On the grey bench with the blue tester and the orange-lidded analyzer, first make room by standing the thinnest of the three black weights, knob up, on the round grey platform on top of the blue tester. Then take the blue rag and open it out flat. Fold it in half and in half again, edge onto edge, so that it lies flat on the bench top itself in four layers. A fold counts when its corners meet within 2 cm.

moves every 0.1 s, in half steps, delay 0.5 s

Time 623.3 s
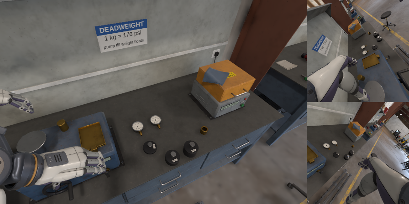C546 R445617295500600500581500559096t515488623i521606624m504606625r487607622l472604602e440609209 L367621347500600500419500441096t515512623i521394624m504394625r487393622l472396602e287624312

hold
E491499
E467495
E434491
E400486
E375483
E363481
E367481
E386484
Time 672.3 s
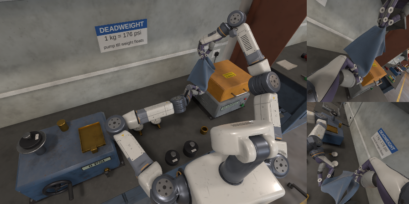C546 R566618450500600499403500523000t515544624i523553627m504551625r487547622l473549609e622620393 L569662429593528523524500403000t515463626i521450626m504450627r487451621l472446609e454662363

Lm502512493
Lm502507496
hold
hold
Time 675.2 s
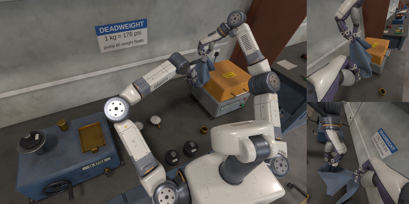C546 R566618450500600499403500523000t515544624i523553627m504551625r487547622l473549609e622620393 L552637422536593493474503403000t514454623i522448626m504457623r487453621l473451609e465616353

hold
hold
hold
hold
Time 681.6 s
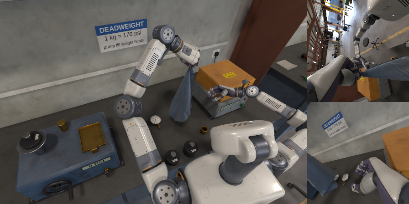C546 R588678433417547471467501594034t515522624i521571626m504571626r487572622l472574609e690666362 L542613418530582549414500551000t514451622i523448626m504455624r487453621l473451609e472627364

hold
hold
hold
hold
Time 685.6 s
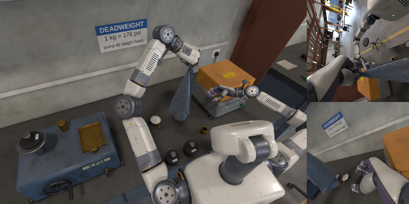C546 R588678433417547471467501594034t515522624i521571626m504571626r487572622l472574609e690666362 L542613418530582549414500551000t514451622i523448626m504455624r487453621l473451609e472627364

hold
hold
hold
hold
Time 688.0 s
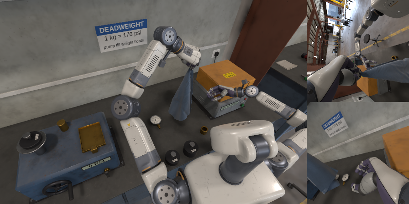C546 R587678433417547471467501594034t515522624i521571626m504571626r487572622l472574609e689666363 L542613417521582553407500537000t514451622i523448626m505455624r487453621l473451609e467625360

R492498499 L510498492500450500500e508456469
R494498499 L509498494500450500500e515458472
R494498499500498500500 L509500496500450500500e521456475
R492500499 L507502495500448500500e529456477
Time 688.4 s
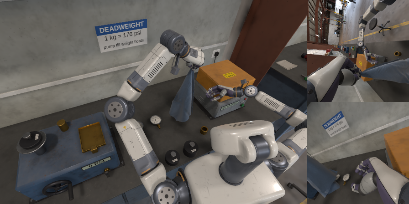C546 R586678433417547470466501594034t515522624i521571626m504571626r487572622l472574609e689666364 L543613416502582557400501503000t514451622i523448626m505455624r487453621l473451609e464619354

R492498499 L507500495500448500500
R492500497 L507500495500450500500
R494498497502498500500 L509500496500450500500
R494498499 L509500496500450500500
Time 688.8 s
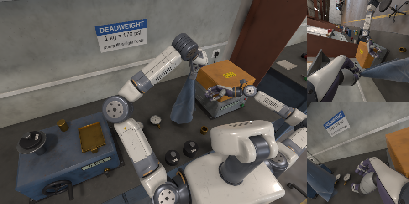C546 R584677432417547469465501594034t515522624i521571626m504571626r487572622l472574609e688667365 L543613414482582555405500469000t514451622i523448626m505455624r487453621l473451609e467611349

R492498501500498500500 L507500495500450500500e556464482
R492500499 L507500497500450500500
R492500499 L505500497500450500500
R494498499500498500500 L505498497500460500500
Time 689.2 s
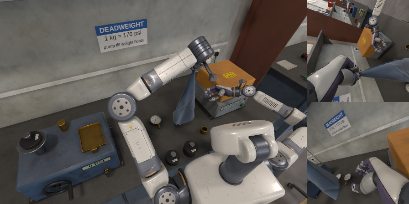C546 R582677432418547468464501593034t515522624i521571626m504571626r487572622l472574609e688666365 L544613413465582545422500438000t515451622i523447626m505455624r487453621l473451609e474603345

L502500498500470500500
R498500500 L502500500500484500500
hold
hold
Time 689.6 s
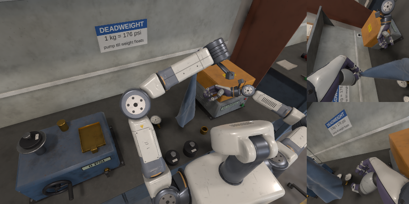C546 R581677431418547467463500593034t515522624i521571626m504571626r487572622l472574609e687667366 L545613412451582530448500415000t515451622i523447626m505455624r487453621l473451609e486597343

hold
hold
L500500500
L500500500500498500500
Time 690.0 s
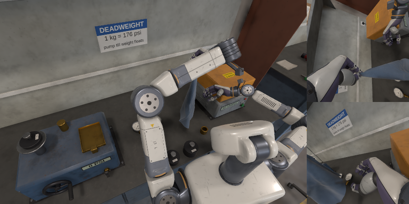C546 R580677431418547466462501593034t515522624i521571626m504571626r487572622l472574609e687667367 L545613411447582521464500407000t515451622i523447626m505455624r487453621l473451609e491595342

hold
hold
hold
hold
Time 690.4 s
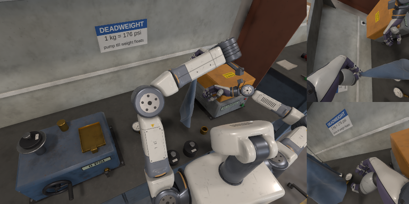C546 R580677431418547466462500593034t515522624i521571626m504571626r487572622l472574609e687667367 L545613411447582521464500407000t515451622i523447626m505455624r487453621l473451609e491595342

hold
hold
hold
hold
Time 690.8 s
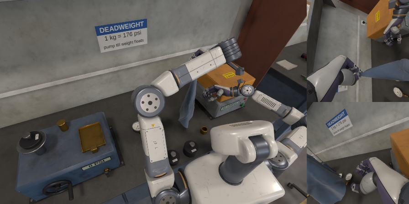C546 R580677431418547467462501593034t515522624i521571626m504571626r487572622l472574609e687667367 L545613411447582520464500407000t515451622i523447626m505455624r487453621l473451609e491595342

hold
hold
hold
hold
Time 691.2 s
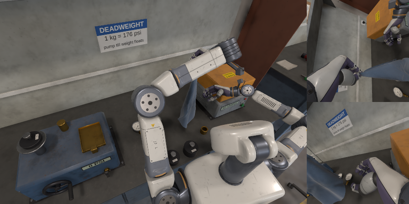C546 R580677431418547467462501593034t515522624i521571626m504571626r487572622l472574609e687667367 L545613411447582521464500407000t515451622i523447626m505455624r487453621l473451609e491595342

hold
hold
hold
hold
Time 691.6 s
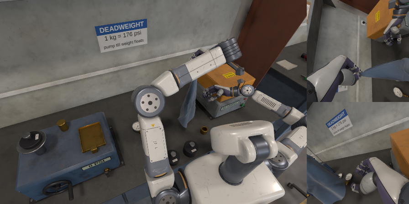C546 R580677431418547467462501593034t515522624i521571626m504571626r487572622l472574609e687667367 L545613411447582521464500407000t515451622i523447626m505455624r487453621l473451609e491595342

hold
hold
hold
hold
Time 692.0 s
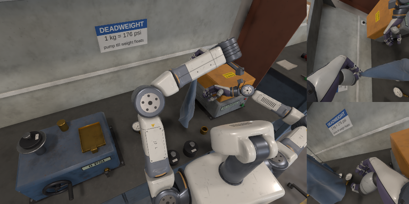C546 R580677431418547467462500593034t515522624i521571626m504571626r487572622l472574609e687667367 L545613411447582521464500407000t515451622i523447626m505455624r487453621l473451609e491595342

hold
hold
hold
hold
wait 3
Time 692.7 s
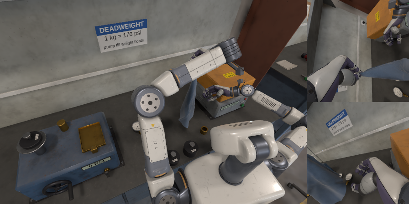C546 R580677431418547467462501593034t515522624i521571626m504571626r487572622l472574609e687667367 L545613411447582521464500407000t515451622i523447626m505455624r487453621l473451609e491595342

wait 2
R487502494500504500500t500505500i500495500m500494500r500494500l500495500e500492502
R474504487500506500500e500490502
R457506480500510500500t500505500i500494500m500494500r500494500l500495500e499488506
R445510476500514500500t500501500i500499500m500499500l500496500
R438512472500516500500t500509498i500495499m500497499
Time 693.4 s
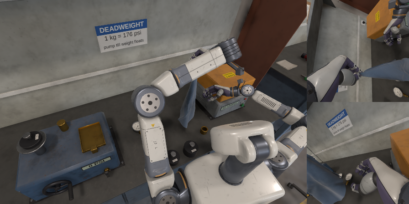C546 R580677431418547467462501593034t515522624i521571626m504571626r487572622l472574609e687667367 L545613411447582521464500407000t515451622i523447626m505455624r487453621l473451609e491595342

R438510472500516500500t500502500i500499500m500499500
R450506483t500508498i500495499m500497499
R463502493t500498501i500501500m500501500
R471502503500502500500m500501500
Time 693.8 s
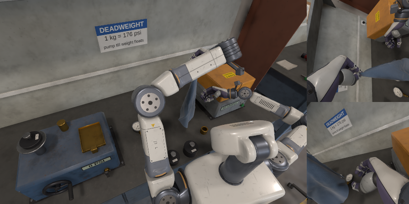C546 R573678428416547472468501595023t515527624i521565626m504565626r487566622l472569609e686665368 L545613411447582521464500407000t515451622i523447626m505455624r487453621l473451609e491595342

R475502506
R476502508
R476502508
R479500506
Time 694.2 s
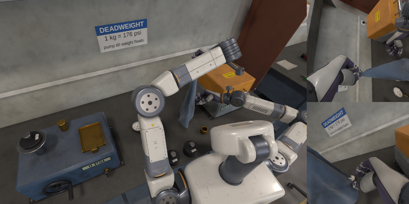C546 R562680425415547478475500597015t515533623i521562625m504563625r487565622l472567609e683663373 L545613411447582521464500407000t515451622i523447626m505455624r487453621l473451609e491595342

R482500507
R484500507
R482500507
R482500507
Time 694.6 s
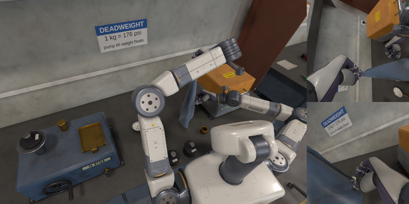C546 R557680426415547478476500597019t515530624i521564625m504565625r487565622l472567609e679663377 L545613411447582521464500407000t515451622i523447626m505455624r487453621l473451609e491595342

R483500505
R487500506
R491500504
hold
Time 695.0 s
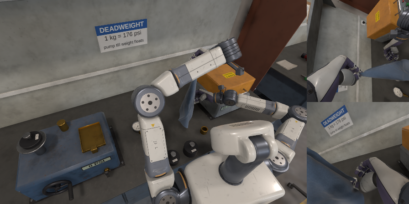C546 R554680427415547478476500597019t515530624i521564625m504565625r487565622l472567609e676663380 L545613411447582521464500407000t515451622i523447626m505455624r487453621l473451609e491595342

hold
R500500500
Re502494498
hold
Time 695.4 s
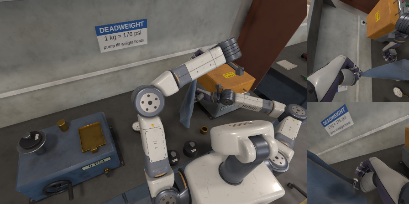C546 R551680428415547478476501597019t515530624i521564625m504565625r487565622l472567609e674663382 L545613411447582521464500407000t515451622i523447626m505455624r487453621l473451609e491595342

hold
hold
hold
hold
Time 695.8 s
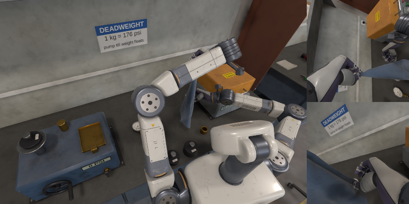C546 R551680428415547478476500597019t515530624i521564625m504565625r487565622l472567609e674662382 L545613411447582521464500407000t515451622i523447626m505455624r487453621l473451609e491595342

hold
hold
R496502501500494500500
R491500502500488500500
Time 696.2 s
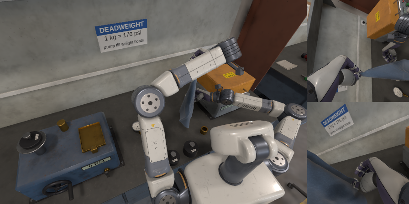C546 R551680428415547478476500597019t515530624i521564625m504565625r487565622l472567609e674662382 L545613411447582521464500407000t515451622i523447626m505455624r487453621l473451609e491595342

R487500506500480500500
R484498507500474500500
R480498507500470500500
R483498505500470500500
R485498503500474500500
R489498502500482502500
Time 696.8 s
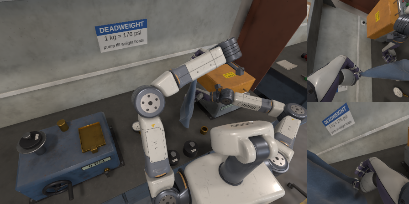C546 R550680429416547474471501596020t515530624i521564625m504565625r487565622l472567609e672662384 L545613411447582521464500407000t515451622i523447626m505455624r487453621l473451609e491595342

R494498501500490502500
hold
hold
hold
